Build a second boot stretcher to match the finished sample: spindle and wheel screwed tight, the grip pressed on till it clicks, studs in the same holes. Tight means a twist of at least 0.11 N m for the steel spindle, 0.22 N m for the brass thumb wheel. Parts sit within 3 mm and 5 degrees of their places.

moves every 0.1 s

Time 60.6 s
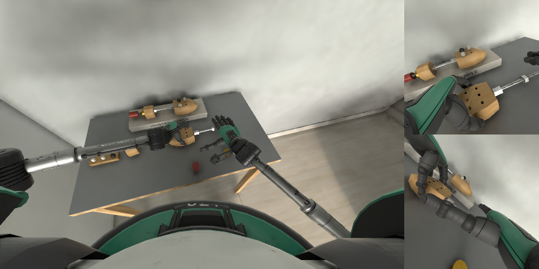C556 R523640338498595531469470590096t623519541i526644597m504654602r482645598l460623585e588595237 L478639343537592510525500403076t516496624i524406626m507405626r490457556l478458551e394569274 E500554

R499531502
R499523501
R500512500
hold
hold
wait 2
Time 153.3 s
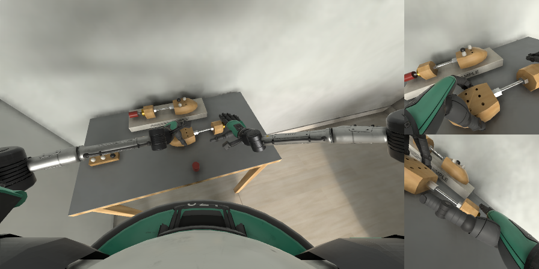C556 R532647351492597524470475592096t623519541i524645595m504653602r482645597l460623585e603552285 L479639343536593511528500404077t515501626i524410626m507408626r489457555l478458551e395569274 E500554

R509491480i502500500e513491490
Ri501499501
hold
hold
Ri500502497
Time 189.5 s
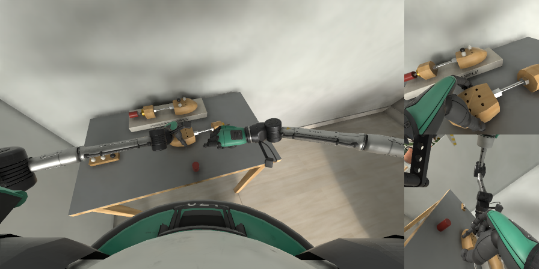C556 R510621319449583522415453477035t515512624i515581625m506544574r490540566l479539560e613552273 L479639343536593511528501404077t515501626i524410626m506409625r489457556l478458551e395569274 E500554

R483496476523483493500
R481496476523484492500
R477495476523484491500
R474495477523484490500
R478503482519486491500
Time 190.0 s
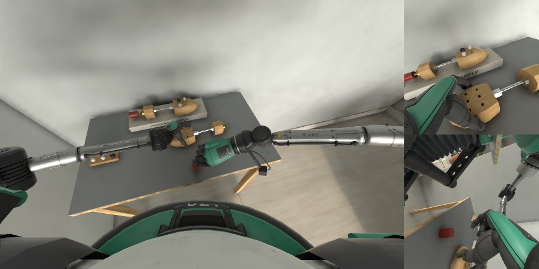C556 R500619308452578540421481442035t515512624i515581625m506544574r490540566l479539560e609544282 L479639343536593511528501404077t515501626i524410626m506409625r489457556l478458551e395569274 E500554

R486515488514490492500
R493516493508494495500
R498508498504498498500
hold
hold
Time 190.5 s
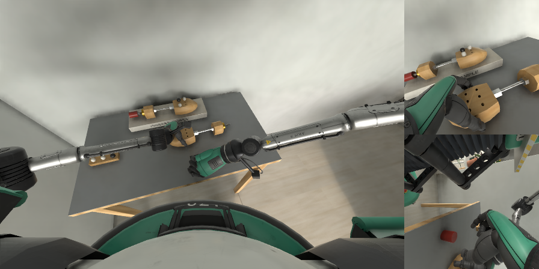C556 R495624304453574548428500431035t515512624i515581625m506544574r490540566l479539560e600537292 L479639343536593511528501404077t515501626i524410626m506409625r489457556l478458551e395569274 E500554

hold
Lt502457498i498521499
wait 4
R500499501
hold
hold
hold
R496511505
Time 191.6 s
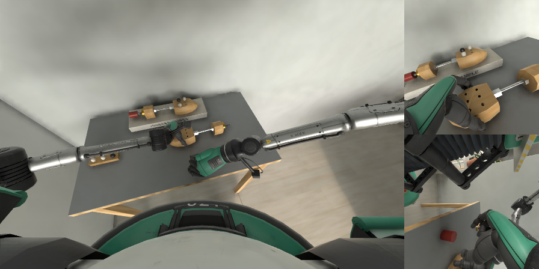C556 R495623304453574548428500431035t515512624i515581625m506544574r490540566l479539560e600537292 L479639343536593511528501404077t515501626i524410626m506409625r489457556l478458551e395569274 E500554

R493523509
R494531508
R497531505
R499527502
R499521501
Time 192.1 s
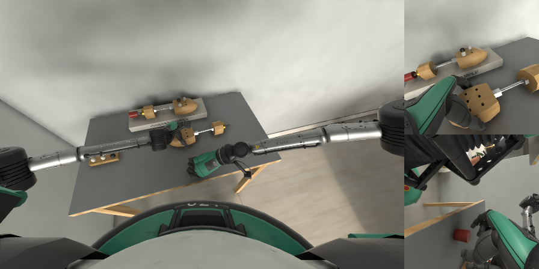C556 R493637307454574548428500431035t515512624i515581625m506544574r490540566l479539560e598552290 L479639343536593511528501404077t515501626i524410626m506409625r489457556l478458551e395569274 E500554

R500512500
hold
hold
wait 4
Rt500505500i500495500
hold
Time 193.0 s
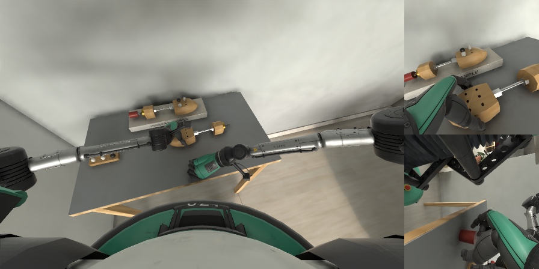C556 R493640307454574548428500431034t515513624i515580625m506544574r490540566l479539560e597555289 L479639343536593511528501404077t515501626i524410626m506409625r489457556l478458551e395569274 E500554

Ri500495500
Rt500504500i500495500
Rt500504500i500495500
Rt500504500i500495500
Rt500504500i500495500
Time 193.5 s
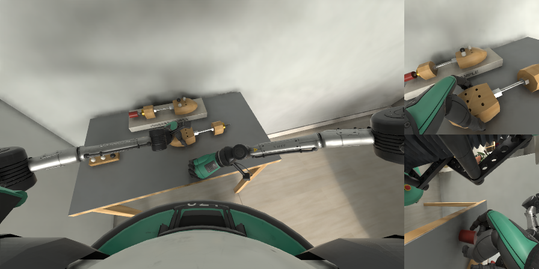C556 R493640307454574548428500431023t515520624i515572625m507544574r490540566l479539560e597555289 L479639343536593511528501404077t515501626i524410626m506409625r489457556l478458551e395569274 E500554

Rt500504500i500495500
Rt500504500i500494500
Rt500504500i500494500
Rt500504500i500494500
Rt500501500i500498500
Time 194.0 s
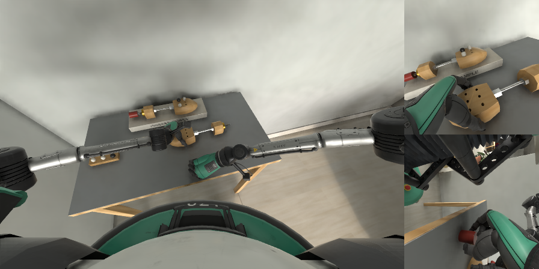C556 R493640307454574548428500431015t515524625i515565626m507544574r490540566l479539560e597555289 L479639343536593511528501404077t515501626i524410626m506409625r489457556l478458551e395569274 E500554

Rt501505499i501494498m500500499r500500499l500500499
Rt501510497i502489496m500500497r500500497l500500497
Rt501513497i502487496
Rt501513497m500500497r500500497l501501497
Rt501514497m500500497r500500497l501501498
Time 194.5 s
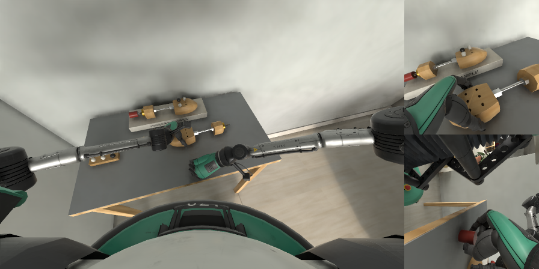C556 R493640307454574548428500431013t515525624i515563625m507544571r490540562l479540556e597555289 L479639343536593511528501404077t515501626i524410626m506409625r489457556l478458551e395569274 E500554

Rm500500497l501501498
Rm500500497r500500497l500500498
hold
Rt501513497m500500497r500501497l500500498
R500495501
R500487501m500500497r500501498l500501498
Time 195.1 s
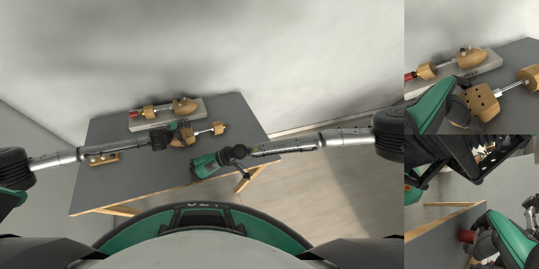C556 R493639308454574548428500431013t515526624i515564625m507544566r490541558l479540553e597554289 L479639343536593511528501404077t515501626i524410626m506409625r489457556l478458551e395569274 E500554

R501477503497502502500
R504469506491506506500m500501498r500501499
R512470514485510510500
R522477525481514512500
R528485531479516513500m500500499r499501499l500501499
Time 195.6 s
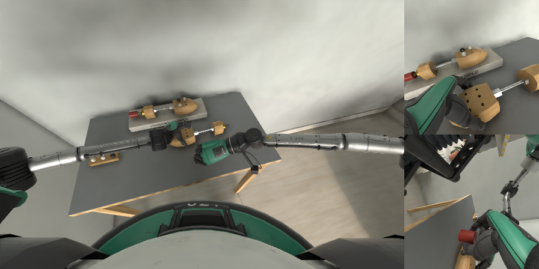C556 R499626314450577539419475446013t515526624i515564625m507545563r490542557l478541552e607555280 L479639343536593511528501404077t515501626i524410626m506409625r489457556l478458551e395569274 E500554

R529491533478517513500
R528495532477517513500
R527497531476518512500
R526499529476518510500
R525499528476517509500 Lt503456498i497521499
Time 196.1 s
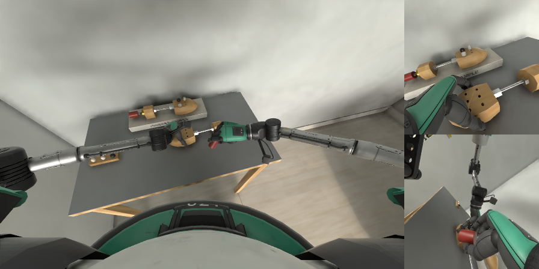C556 R513624329443579523418444490013t515526624i515564625m507545563r490543556l478542551e611560271 L479639343536593511528501404077t515501626i524410626m506409625r489457556l478458551e395569274 E500554

R524500528476517509500
R524501527476518508500
R524501527476517506500
R524501527476517505500
R524501527475517505500
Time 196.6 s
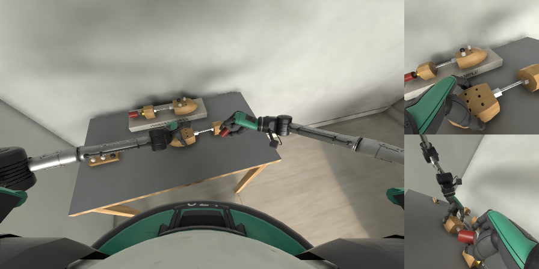C556 R526624342437577507431440540013t515526624i515564625m507545562r490543556l478542551e610560271 L479639343536593511528501404077t515501626i523410626m506409625r489457556l478458551e395569274 E500554

R524503527475517504500
R525504528474516503500
R525505529474516503500
R527507529474516502500
R528511530474516500500
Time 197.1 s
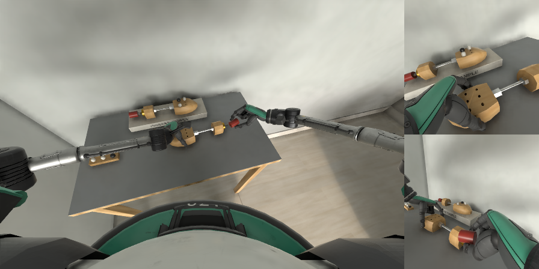C556 R539626356431572490452465580013t515526624i515564625m507545562r490543556l478542551e608557276 L479639343536593511528501404077t515501626i523410626m506409625r489457556l478458551e395569274 E500554

R527516530474515499500
R526523530474515499500
R515528523478512499500
R497528509486508499500 Lt502457497i499522499
R487522499493504499500
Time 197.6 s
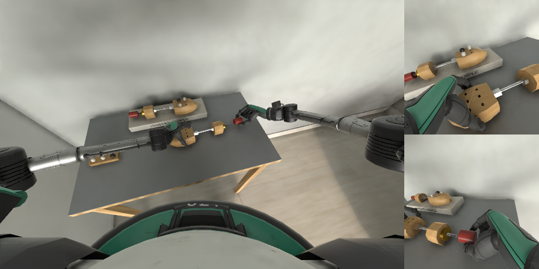C556 R546638365428566479470498595013t515526624i515564625m507545562r490543556l478542551e597559286 L479639343536593511528501404077t515501626i524410626m506409625r489457556l478458551e395569274 E500554

R491512497
hold
R500501500500500499500
hold
R500500500
hold
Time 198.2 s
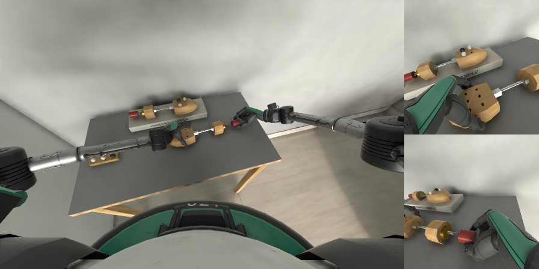C556 R544640365429567479471499596013t515526624i515564625m507545562r490543556l478542551e596560287 L479639343536593511528501404077t515501626i524410626m506409625r489457556l478458551e395569274 E500554

hold
hold
R498500500500501500500
R496500499
R496500499500502500500
R496501500
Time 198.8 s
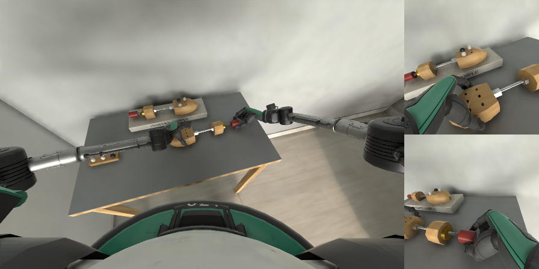C556 R543640365428567480473499596013t515526624i515564625m507545562r490543556l478542551e597560286 L479639343536593511528501404077t515501626i524410626m506409625r489457556l478458551e395569274 E500554

R496501499500501500500
R496500499
R496500499
R496500499
R496500499
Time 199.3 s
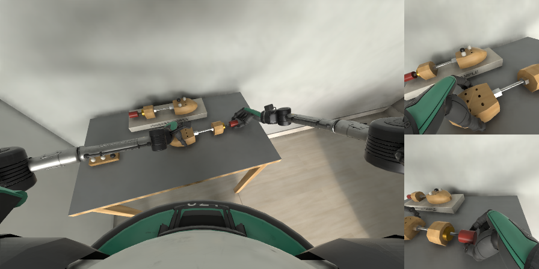C556 R541640364428567481473499596013t515526624i515564625m507545562r490543556l478542551e597560286 L479639343536593511528501404077t515501626i524410626m506409625r489457556l478458551e395569274 E500554

R495500499
hold
hold
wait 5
Rt503523492i504479492m500500501r500500501l501499501
Rt505536485i507466484
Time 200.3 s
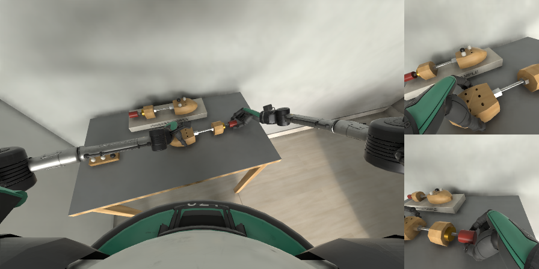C556 R540640364428567481473499596013t515526624i515564625m507545563r490542556l478542551e597560286 L479639343536593511528501404077t515501626i524410626m506409625r489457556l478458551e395569274 E500554

Rt506541481i508462479
Ri508461478r500501500
Ri508461479r500501499l500500499
hold
Rm500500499
R498499500
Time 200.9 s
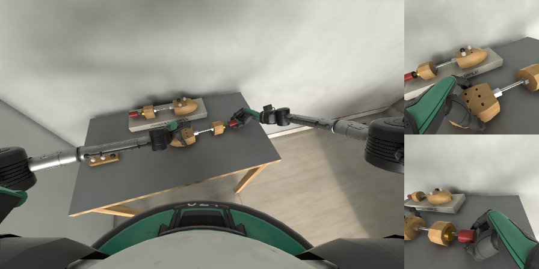C556 R540640364428567481473499596011t515528624i515564625m507545563r490543556l478541551e597560286 L479639343536593511528501404077t515501626i524410626m506409625r489457556l478458551e395569274 E500554

R497500499
R495500499
R495500499
R495499499
R494499499
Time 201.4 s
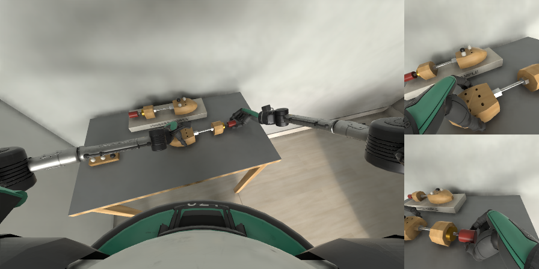C556 R539640363428567481473499596011t514528624i515564625m507545562r490543556l478541551e597560286 L479639343536593511528501404077t515501626i524410626m506409625r489457556l478458551e395569274 E500554

R495499499
hold
hold
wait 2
R495499499
R494499498
